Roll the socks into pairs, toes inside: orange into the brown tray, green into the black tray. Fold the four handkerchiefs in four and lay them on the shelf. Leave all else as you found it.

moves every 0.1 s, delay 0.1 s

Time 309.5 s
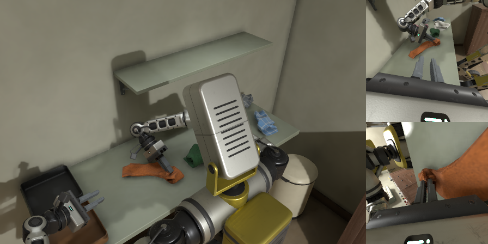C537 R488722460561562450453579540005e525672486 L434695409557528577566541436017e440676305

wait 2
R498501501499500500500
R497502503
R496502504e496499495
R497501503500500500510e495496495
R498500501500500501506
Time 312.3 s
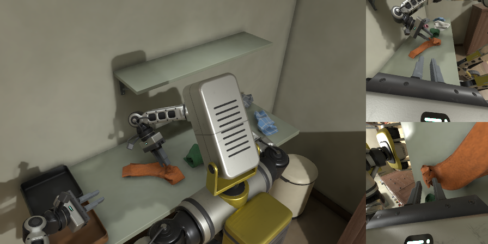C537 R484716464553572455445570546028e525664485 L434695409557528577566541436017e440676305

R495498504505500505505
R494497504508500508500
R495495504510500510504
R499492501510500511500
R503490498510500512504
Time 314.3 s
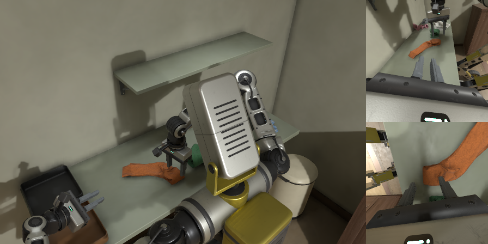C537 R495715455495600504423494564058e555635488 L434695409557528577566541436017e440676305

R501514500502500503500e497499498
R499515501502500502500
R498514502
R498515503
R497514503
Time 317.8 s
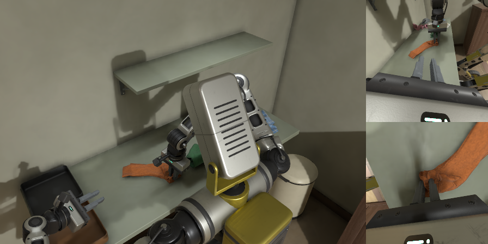C537 R490727459490599508424487564007e549639489 L434695409557528577566541436017e440676305

R498502502
R497502503
R498501503
hold
hold
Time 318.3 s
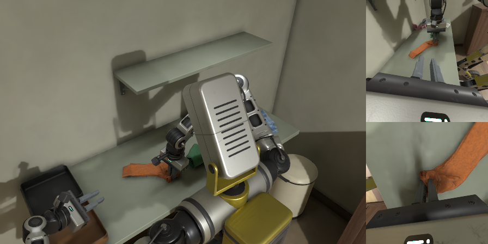C537 R489727460490599508424487564007e549639489 L434695409557528577566541436017e440676305

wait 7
R500498500499500498500
R502494499498499497500
R504491499497499497500
R506487498496500496495
R507487497495499495500
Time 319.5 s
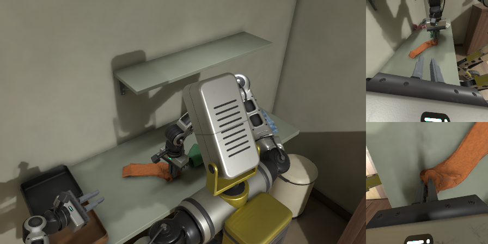C537 R491723460496600504423494564004e551639490 L434695409557528577566541436017e440676305

R508488497495499494500
R510489496495499493500
R512489496495498493500
R513490496494497493500
R513491495494498493500
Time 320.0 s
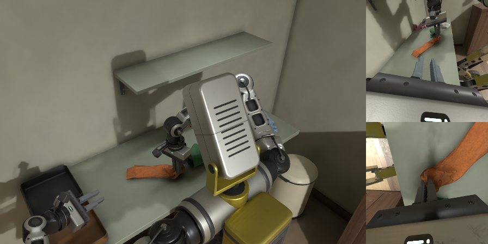C537 R497717457508599494421510561004e554640492 L434695409557528577566541436017e440676305

R512493496496499494500
R509496497497499496500
R505498498
hold
hold
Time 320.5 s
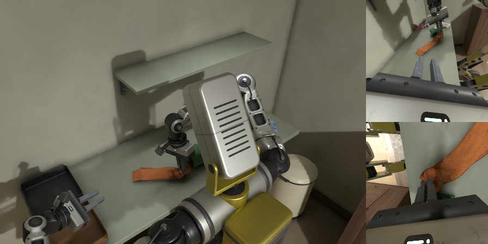C537 R501715456514598489421518559004e555641493 L434695409557528577566541436017e440676305

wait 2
R501497500498498497500
R502494500496497495500
R503491499495496492500
R504490499494495489500
R504491499493494489500
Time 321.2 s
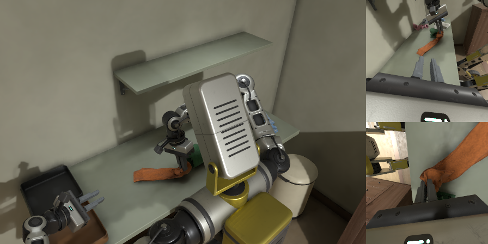C537 R502711456524596484420529554004e552642493 L434695409557528577566541436017e440676305

R503492499492494489500
R501495500493494489500e483506496
R498498501494493488500e480507494
R494499502494493488500
R490499504494493489500
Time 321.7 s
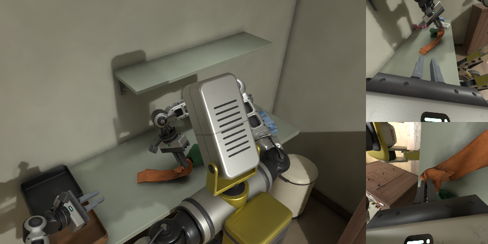C537 R502708456546586477424552539004e542647490 L434695409557528577566541436017e440676305

R488499504495493489500
R487499504495493489500
R488501504496494491500e474510486
R489504504497495493500e478506485
R490507502498495494500e479506484
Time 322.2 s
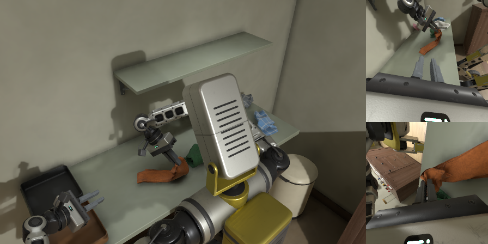C537 R495708458565572477432569524004e528653483 L434695409557528577566541436017e440676305

R491509502498495494500e479505482
R493508502499496495500e482500481
R494506501499497497500e486498483
R497503501e493498491
R499501501
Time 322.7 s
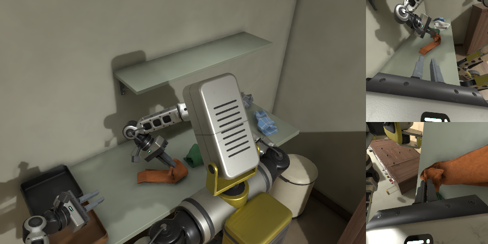C537 R491712459573566480437576517004e520654474 L434695409557528577566540436017e440676305

hold
hold
R499503500500499499500
R499505500
R498508500500498499500e494504494
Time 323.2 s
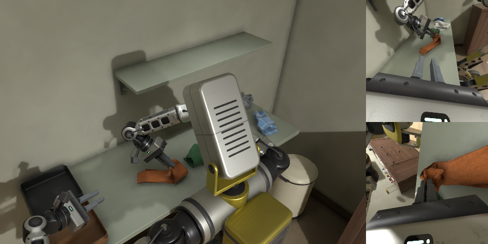C537 R491713459573565480437576517004e519655474 L434695409557528577566540436017e440676305

R497510500500497499500e492505492
R496510500500497499500e492507493
R496510500500497499500e492508493
R496511500500496500500e492507493
R496511500500496500500e494508495
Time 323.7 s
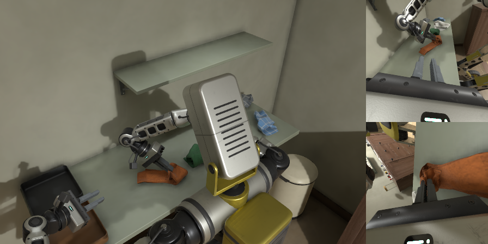C537 R489719459575564485437577513004e515658470 L434695409557528577566541436017e440676305

R497509500500497500500
R498506500500498500500
R499503500500499500500
hold
R500500500
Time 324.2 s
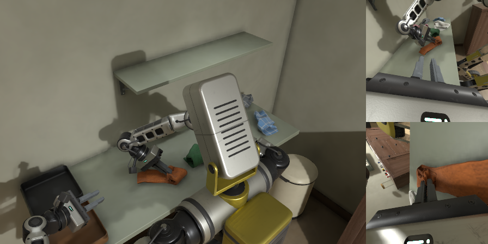C537 R488722459576564487437577511004e513661469 L434695409557528577566540436017e440676305

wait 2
R499501501
R498501501500500500510
R499500500500500500506
R501498499500500500513
R502497499
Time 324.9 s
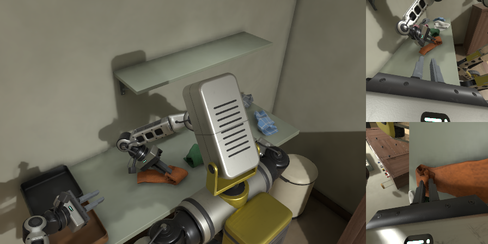C537 R487722459576564487437577511017e513661469 L434695409557528577566541436017e440676305

R502498500499500500505
R502498500
R502498500500500500500
R501498500
R500499500500500501500
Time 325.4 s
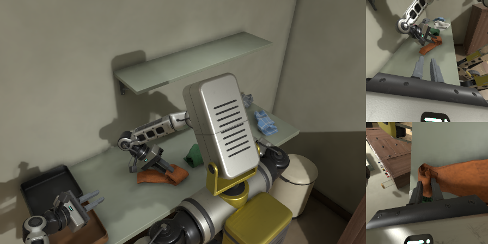C537 R488721459576564487437577511022e514660469 L434695409557528577566541436017e440676305

R497496501501500503500
R494493501501500505503
R492492501501500507500
R492493502501500507500
R492493502502500507500
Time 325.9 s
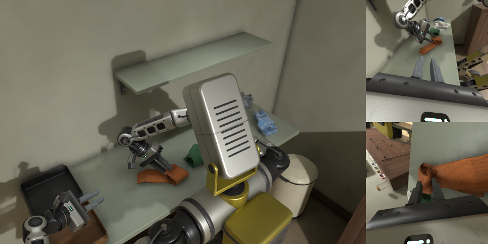C537 R485717460569571488430570512025e516656470 L434695409557528577566541436017e440676305

R492493501501500506503
R492492501501500506500
R493493501501500506500
R496496501501500504500e502492498
hold
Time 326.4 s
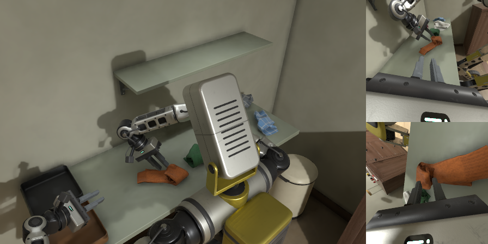C537 R481714460561579490422562513028e517651469 L434695409557528577566541436017e440676305

hold
hold
R501497499501501503500
R502495498501503506504
R504493497502505510500
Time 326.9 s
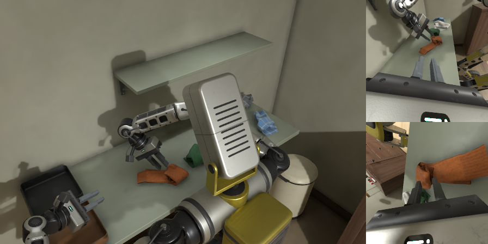C537 R482713460557582489420558515032e520648471 L434695409557528577566541436017e440676305

R505492496503506512500
R507493496503507513503
R507496496504507513505
R508499497504507512500
R510500498504507512503
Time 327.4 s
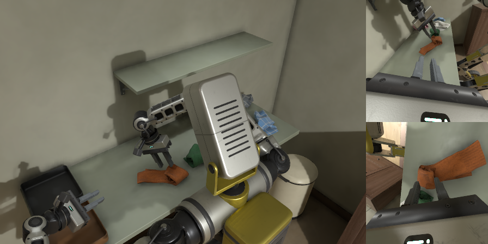C537 R486710458534593489411536529037e534635476 L434695409557528577566541436017e440676305

R511501499505506512500e528480502
R512501499505506512503e528480499
R512501499505507512500e528482500
R511501499505507512500
R510501498505506512500
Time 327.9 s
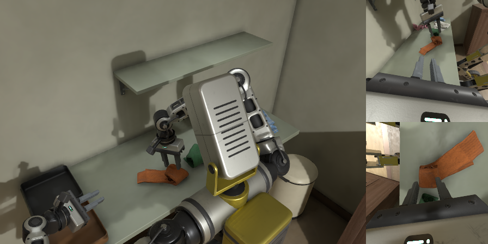C537 R492711457510599496410511543043e549625477 L434695409557528577566541436017e440676305

R509502497505506511503
R509505497506506510500
R508508497506506509500e512489491
R507510497506506509500e508493494
R505511497506506509500e504496496
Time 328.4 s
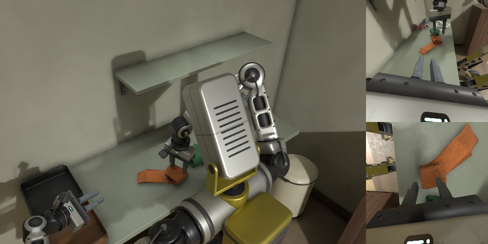C537 R497714456490599507416488553046e558619473 L434695409557528577566540436017e440676305

R503512498504504507500e499499498
R501512499502502504500e495501500
R501512500e493504502
R501513499501500501500e492505503
R500514499e490504500
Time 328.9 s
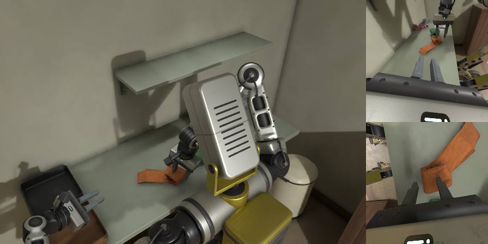C537 R498722455483598512420479556046e555620473 L434695409557528577566540436017e440676305

R500514499501500501500
R501512500
R501509500
R500505500
hold
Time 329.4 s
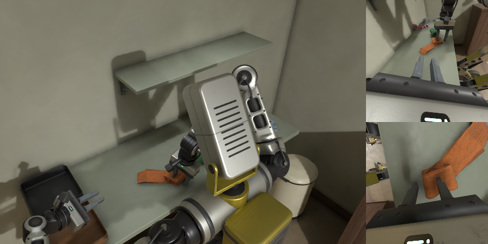C537 R498727455482598513420478555046e551620472 L434695409557528577566541436017e440676305

hold
hold
hold
R500501500
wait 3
R500501500500500500494
R499501501
R498501501500500500493
R498500501
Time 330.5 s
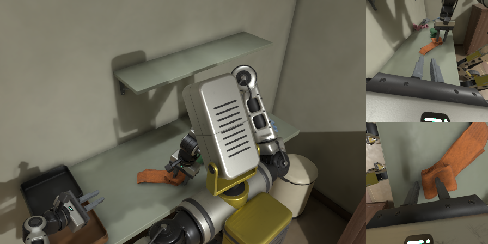C537 R497727455481597513420477555035e551620472 L434695409557528577566541436017e440676305

R498501501500500500494
R498501502
R498501502500500500494
R498501502
R498502501499500499493
